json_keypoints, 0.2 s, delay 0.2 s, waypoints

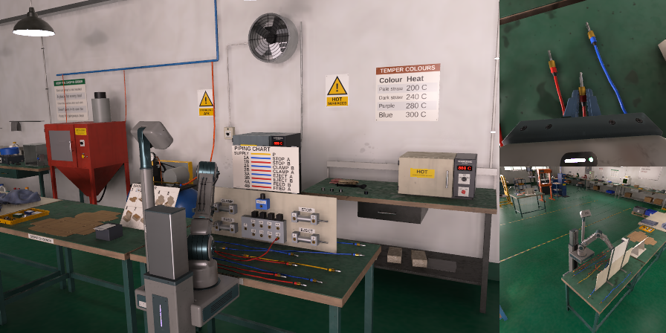R 501 371 853, 10 49 -86, 98 -20 0, 14. Base. Camera -1316 -1062 1625, 85 50 -16, 50 -87 -3
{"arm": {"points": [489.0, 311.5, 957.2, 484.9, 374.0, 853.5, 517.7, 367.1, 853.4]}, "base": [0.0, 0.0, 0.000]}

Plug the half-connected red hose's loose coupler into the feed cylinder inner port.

{"arm": {"points": [473.1, 291.5, 999.5, 489.5, 350.5, 895.9, 507.8, 341.9, 895.9]}, "base": [-0.1, 0.0, 0.000]}
